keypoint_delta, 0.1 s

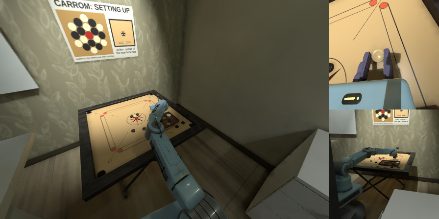R -91 585 920, -39 51 77, 89 0 45, 30. Base. Camera 1130, 0 56 83, 100 0 0

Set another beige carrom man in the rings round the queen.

R477500486481500480464500487 B500500500
